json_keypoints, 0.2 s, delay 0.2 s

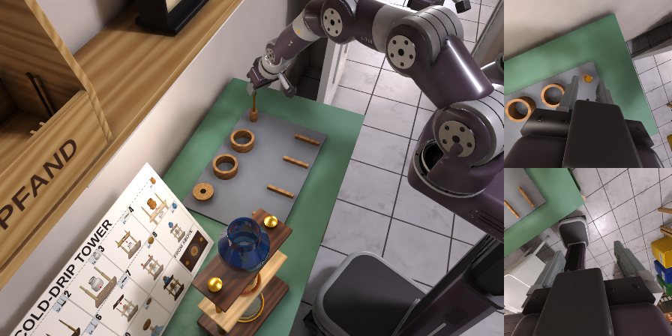R 336 -242 333, 0 0 -100, 0 -100 0, 94. L 644 48 158, 45 -12 -89, -25 -97 0, 36. Base. Camera 35 754 959, 41 -46 -79, -74 -67 1
{"right": {"points": [335.9, -242.3, 453.5, 335.8, -185.1, 333.5, 335.8, -299.1, 333.4]}, "left": {"points": [590.6, 61.9, 264.3, 637.1, 21.0, 157.8, 651.2, 74.8, 157.8]}, "base": [0.0, 0.0, 0.000]}

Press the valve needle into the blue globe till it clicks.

{"right": {"points": [336.6, -242.1, 453.3, 336.3, -185.1, 333.3, 336.3, -299.1, 333.3]}, "left": {"points": [603.3, 59.8, 242.7, 650.2, 18.9, 136.4, 664.3, 72.7, 136.5]}, "base": [-0.1, 0.0, 0.000]}
